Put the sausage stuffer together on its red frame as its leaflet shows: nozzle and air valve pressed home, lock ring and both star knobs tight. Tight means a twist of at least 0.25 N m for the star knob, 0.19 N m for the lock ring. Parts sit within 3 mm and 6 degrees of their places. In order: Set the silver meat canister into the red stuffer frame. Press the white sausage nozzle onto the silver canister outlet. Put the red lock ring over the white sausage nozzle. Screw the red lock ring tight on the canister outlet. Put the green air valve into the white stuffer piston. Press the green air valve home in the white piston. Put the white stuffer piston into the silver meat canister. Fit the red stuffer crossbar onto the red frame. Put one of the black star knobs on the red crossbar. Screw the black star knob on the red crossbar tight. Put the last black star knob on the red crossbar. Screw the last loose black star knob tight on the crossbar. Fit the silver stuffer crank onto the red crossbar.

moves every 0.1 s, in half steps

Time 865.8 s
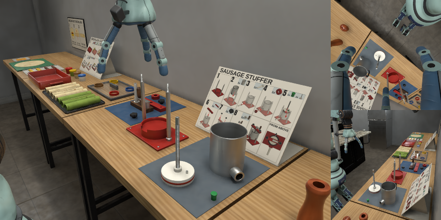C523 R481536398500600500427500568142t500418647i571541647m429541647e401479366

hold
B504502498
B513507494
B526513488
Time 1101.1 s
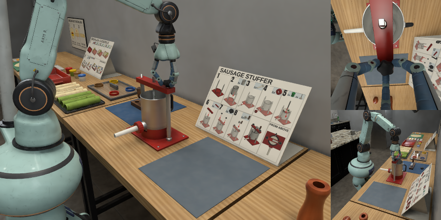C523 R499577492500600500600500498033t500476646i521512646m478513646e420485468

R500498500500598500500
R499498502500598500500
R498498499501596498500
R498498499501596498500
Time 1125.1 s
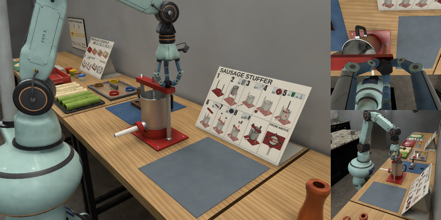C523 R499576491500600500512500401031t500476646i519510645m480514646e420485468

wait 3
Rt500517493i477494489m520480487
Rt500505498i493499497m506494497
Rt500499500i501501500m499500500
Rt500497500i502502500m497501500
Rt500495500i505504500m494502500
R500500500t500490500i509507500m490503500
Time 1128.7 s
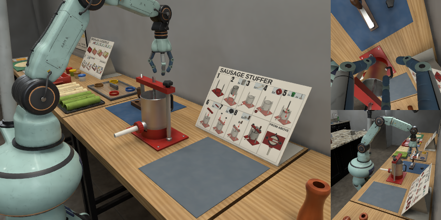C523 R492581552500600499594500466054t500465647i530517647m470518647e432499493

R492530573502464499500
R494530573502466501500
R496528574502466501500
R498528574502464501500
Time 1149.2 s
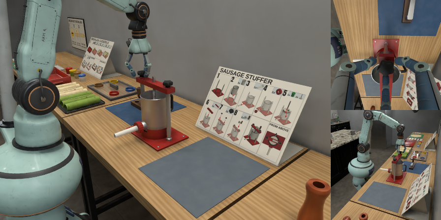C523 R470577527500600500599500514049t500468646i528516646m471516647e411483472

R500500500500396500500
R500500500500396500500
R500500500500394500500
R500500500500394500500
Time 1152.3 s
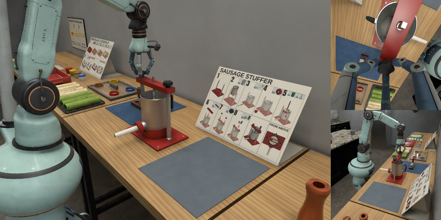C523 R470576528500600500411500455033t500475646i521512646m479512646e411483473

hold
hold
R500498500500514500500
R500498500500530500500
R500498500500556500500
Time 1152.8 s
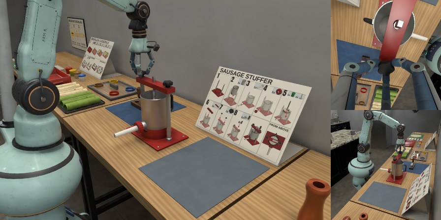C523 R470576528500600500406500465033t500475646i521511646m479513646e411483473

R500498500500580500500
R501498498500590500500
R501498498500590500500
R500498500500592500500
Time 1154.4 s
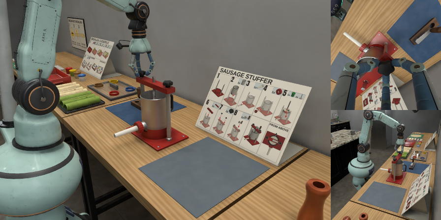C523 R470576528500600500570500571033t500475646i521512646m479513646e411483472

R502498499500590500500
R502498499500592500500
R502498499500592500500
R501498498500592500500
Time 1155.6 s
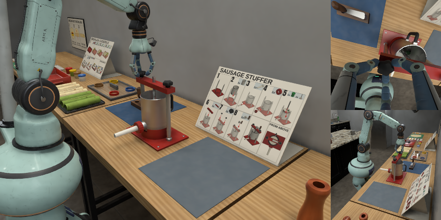C523 R471576528500600500530500404033t500475646i521511645m479511646e411483472

R500496500500592500500
R500496500500592500500
R500496500500588500500
R500496500500566500500
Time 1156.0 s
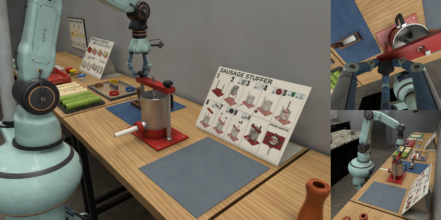C523 R470576528500600500471500404033t500475646i521511646m479512646e411483472

R499496502500542500500
R499496502501522498500
hold
hold
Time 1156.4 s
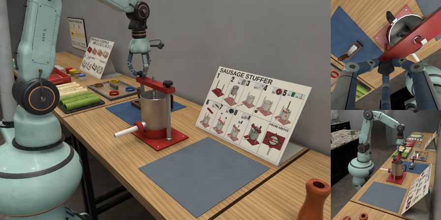C523 R470576528500600500445500416033t500475646i521512646m479512646e411483472

Rt500508497i490496496m509492496
Rt500503499i497498499m503497499
Rt500499500i501500500m499500500
Rt500497500i503501500m497501500
Rt500495500i504502500m496502500
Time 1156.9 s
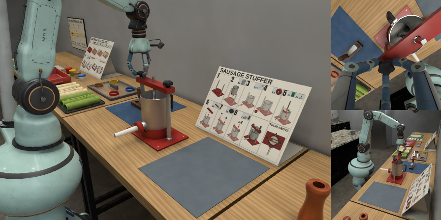C523 R470576528500600500445500416037t500473646i523513646m477513646e411483472

hold
Ri503502500m497502500
hold
R501500498499498502500t500499500i502502500m498502500
R500500500499486502500
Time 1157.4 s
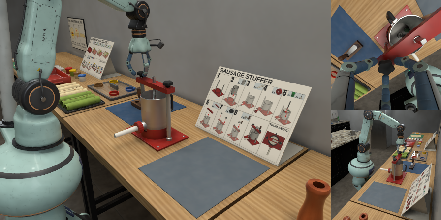C523 R470576528500600500446500416045t500469646i527515646m473515646e411483472

R500502500500470500500t500498500
R500502500500438500500
R501500498500410500500i501500500
R501500498500398500500
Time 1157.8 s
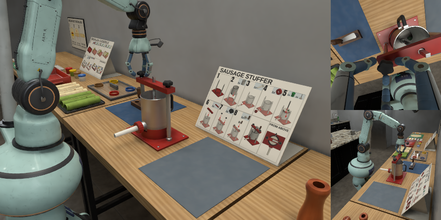C523 R470576528500600500477500403048t500468646i527516646m472516646e411483472

R500500500500396500500
R500500500500394500500
R500500500500396500500
R500500500500396500500
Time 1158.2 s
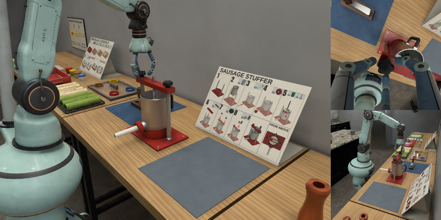C523 R470576528500600500561500420049t500467646i528516646m472516646e411483472

R501500498500396500500
R501500498500396500500
R500500500500396500500
R499500502500394500500
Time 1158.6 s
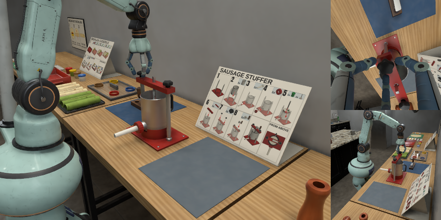C523 R470576527500600500599500486049t500467646i528516646m472516646e411483472

R500500500500394500500
R500500500500394500500
R500500500499394502500
R499500502499396502500
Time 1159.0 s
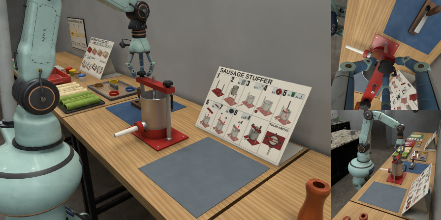C523 R470576527500600500579500561049t500467646i528516646m472516646e411483472

R502500501500396500500
R500500500500394500500
R500500500500396500500
R500500500500396500500
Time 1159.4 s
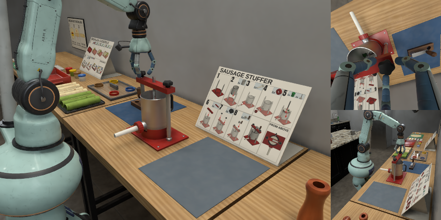C523 R470576528500600500522500598049t500467646i528516646m472516646e411483472

R500500500500396500500
R500500500500394500500
R500500500500396500500
R500500500500396500500
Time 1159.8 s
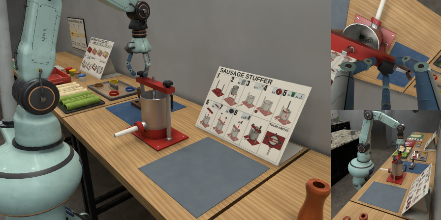C523 R470576528500600500438500579049t500467646i528516646m472516646e411483472

R500500500500396500500
R500500500500396500500
R500500500500396500500
R500500500500394500500
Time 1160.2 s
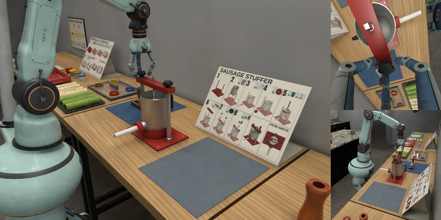C523 R471576528500600500401500512049t500467646i528516646m472516646e411483473

R499500502500402500500
R499502502500426500500
R500502500500454500500
R501502498500478500500
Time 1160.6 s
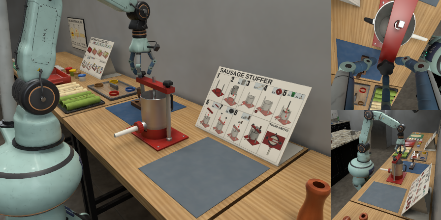C523 R470576528500600500410499457049t500467646i528516646m472516646e411483473

hold
hold
Rt500504500i495498500m505497500
Rt500501501i499500500m501499500
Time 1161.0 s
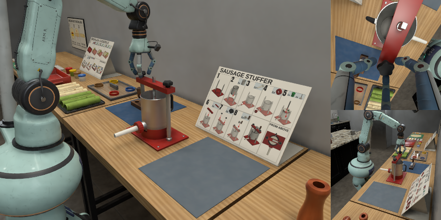C523 R470576528500600500411499455045t500469646i526515646m474515646e411483473

Rt500504499i494497498m506496498
Rt500504500i496498500m504498500
hold
Rt500503501i498499501m499500501
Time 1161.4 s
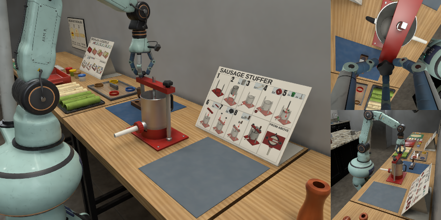C523 R470576528500600500411499455037t500473646i522513646m477513646e411483473

Rt500503501i497498501m498501501
Rt500504500m498501500
Rt500503499i496497499m505497499
Rt500506497i491495496m511494496
Rt500509496i487492493m515491494
Rt500508497i490494495m510494496
Rt500507497
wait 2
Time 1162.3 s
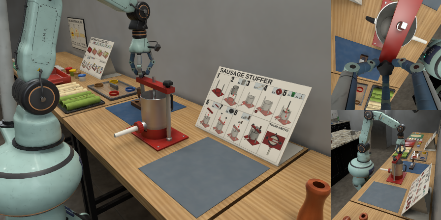C523 R470576528500600500411499455033t500475646i520512646m478512646e411483473

R500500500501514498500
R500500500501530498500
R500500500500556500500
R502500501500580500500
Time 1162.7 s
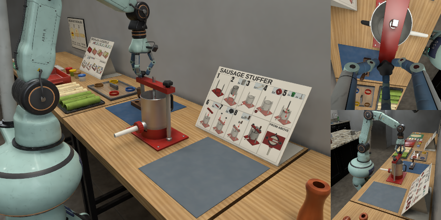C523 R470577528500600500403500477033t500475646i521511646m479513646e411483472

R502498501500590500500
R502498501500590500500t500508497i489494495m509493496
R502498501500592500500t500509497i487493494m511491495
R500498500500592500500t500510496i486492493m512490494
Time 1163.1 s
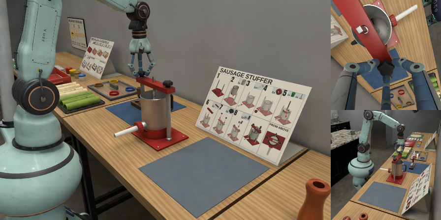C523 R470576528500600500410500543033t500475646i521512646m479513646e411483473

R500498500500592500500
R500498500500592500500
R500498500500592500500
R502498501500590500500
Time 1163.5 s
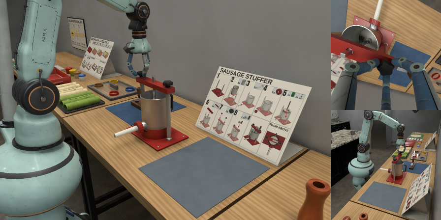C523 R470577528500600500458500591033t500475646i521511646m479513646e411483472

R500498500500590500500
R500498500500592500500
R500498500500592500500
R500498500500592500500
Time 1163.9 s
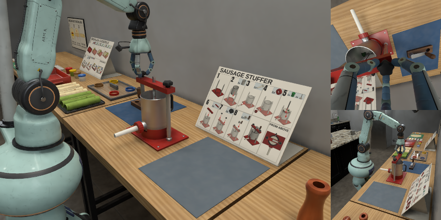C523 R470577528500600500517500599033t500475646i521511646m479513646e411483472

R500498500500592500500
R500496500500592500500
R498496499500590500500
R498498499500590500500
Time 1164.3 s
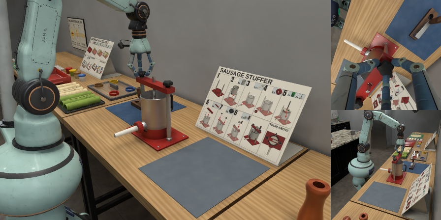C523 R470577528500600500581500559033t500475646i521511646m479513646e411483472

R500498500500592500500i485493493m511490494
R500496500500592500500
R500496500500592500500
R500496500500592500500
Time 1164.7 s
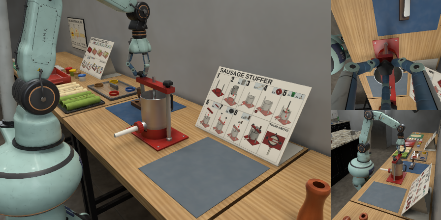C523 R470577528500600500600500493033t500475646i521511646m479512646e411483473

R499496498500592500500
R499496498500592500500
R499496498500592500500
R499496498501592498500
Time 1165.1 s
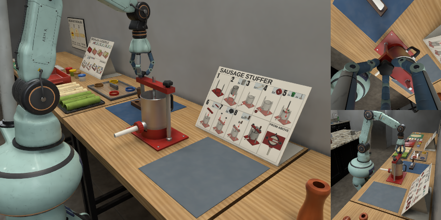C523 R471577528500600500579500438033t500475646i521511646m479512646e411483473

R498496499501592498500
R498496499500592500500
R498496499500590500500
R498496499500592500500
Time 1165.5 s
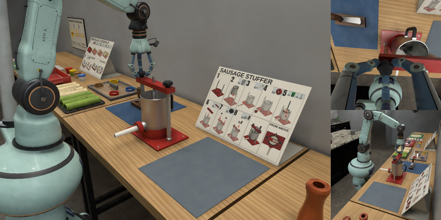C523 R471577528500600500513500401033t500475646i521511646m479512646e411483473

R498496499500592500500
R498496499500588500500
R498496501500566500500
R498496501500544500500
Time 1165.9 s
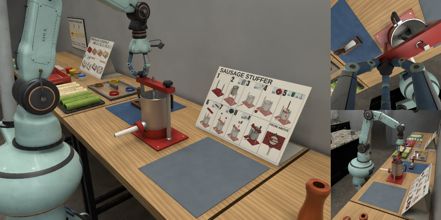C523 R470577528500600500454500411033t500475646i521511646m479512646e411483473

R498496501500522500500
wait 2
Rt501508497i490494495m508492496
Rt500503499i496498499m503497499
Rt500499500i501501500m499501500
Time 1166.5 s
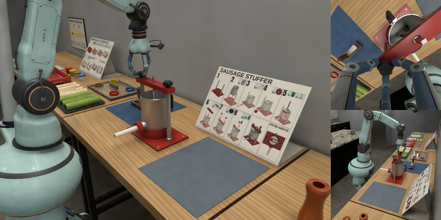C523 R470577528500600500445500417034t500474646i521511646m479512646e411483473

Rt500497500i502502500m497502500
R500496500t500495500i504502500m495502500
Rt500494500i506504500m494503500
Rt500496500
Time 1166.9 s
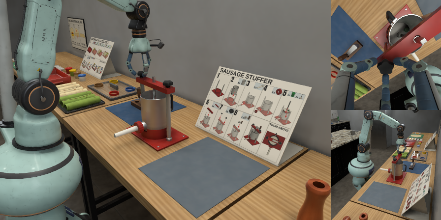C523 R470576528500600500445500416045t500468646i526515647m474515646e411483472

Ri503502500
R500502500500498500500
R500502500500486500500
R500500500500468500500
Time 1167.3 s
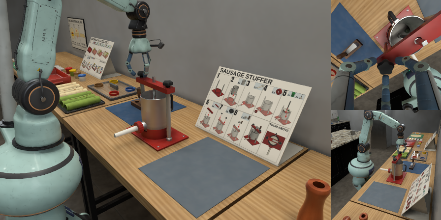C523 R470576528500600500452500412049t500468646i528516647m472516646e411483472

R500500500500438500500
R500500500500410500500
R500500500500400500500
R500500500500398500500
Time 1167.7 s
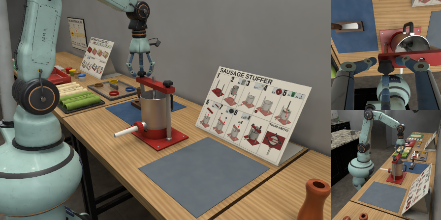C523 R470576528500600500515500401049t500468646i528516647m472516646e411483472

R500500500500394500500
R502500501500394500500
R502500501500396500500
R500500500500396500500
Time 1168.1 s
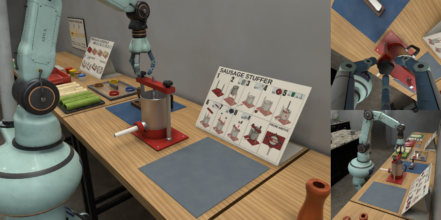C523 R470576528500600500581500442049t500468646i528516647m472516646e411483473

R498500499500396500500
R498500499500396500500
R500500500500396500500
R500500500500394500500
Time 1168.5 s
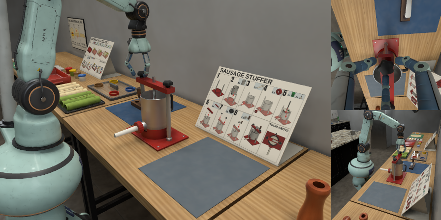C523 R470576528501600500599499517049t500468646i528516647m472516646e410483472

R501502498499396502500
R501502498499396502500
R502500501500394500500
R502500501500396500500
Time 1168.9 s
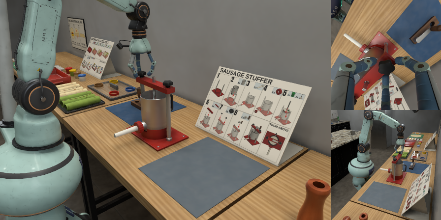C523 R470576528500600500558500582049t500468646i528516647m472516646e411483472

R500500500500396500500
R498500499500396500500
R500498500500396500500
R500498500500394500500
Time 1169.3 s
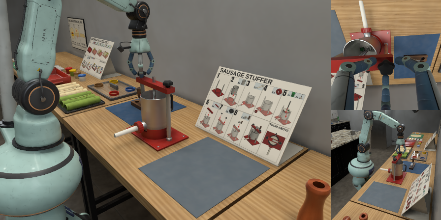C523 R470576528500600500493500600049t500468646i528516647m472516646e411483472

R500500500500394500500
R500500500500396500500
R500500500500396500500
R499500502500396500500
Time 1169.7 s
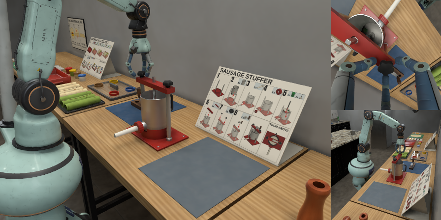C523 R470576528500600500418500558049t500468646i528516647m472516646e411483472

R499500502500396500500
R500500500500396500500
R500500500500394500500
R500500500501400498500
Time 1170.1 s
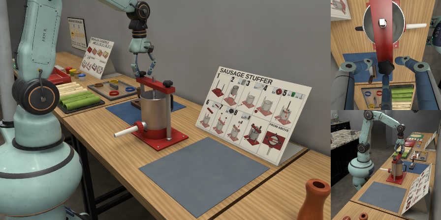C523 R470576528500600500401500483049t500468646i528516647m472516646e411483473

R500502500501426498500
R501502498500454500500
R502502501500480500500
R502500501500494500500
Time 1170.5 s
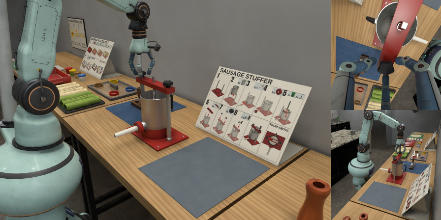C523 R471577528500600500411500455049t500468646i528516647m472516646e411483473

R500500500
Rt500505500i495498500m505498500
Rt500510500m509495500
Rm506497500
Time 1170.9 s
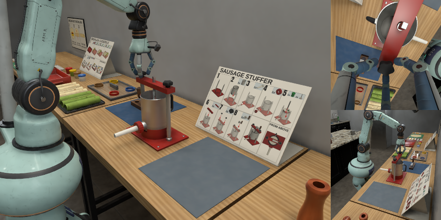C523 R471577528500600500411500455038t500474646i525514647m477513647e411483473

Rt500504500i495497500m504498500
Rt500499500i496497500m500501500
Rt500503499i497498499m504498499
Rt500508497i493496496m509494496
Rt500510496i491495495m512493495
Rt500509497i491495496
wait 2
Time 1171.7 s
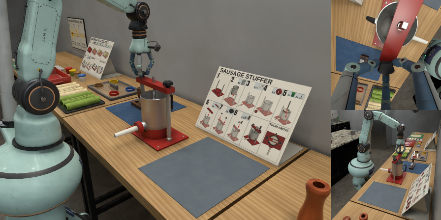C523 R471577528500600500411500455033t500476646i522513646m479513646e411483473

R501500498500514500500
R501500498500530500500m510493496
R501500498500556500500
R500500500500580500500
